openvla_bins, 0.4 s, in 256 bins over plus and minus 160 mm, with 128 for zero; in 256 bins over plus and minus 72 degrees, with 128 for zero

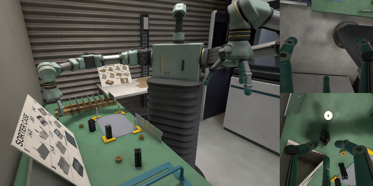R -464 114 849, 3 95 32, 86 -19 47, 46, tips 0 -31 147, 27 16 147, -27 16 147. L 328 -31 548, 3 95 32, -90 -12 42, 142, tips 0 82 147, 71 -41 147, -71 -41 147. Base. Camera 472, -3 -95 -32

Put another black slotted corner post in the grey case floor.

127 130 130 128 128 128 83 128 128 128 128 128 128 128 128 128 128 128 128 128 128 128 255 128 128 128 128 128 128 128 128 128 128 128 128
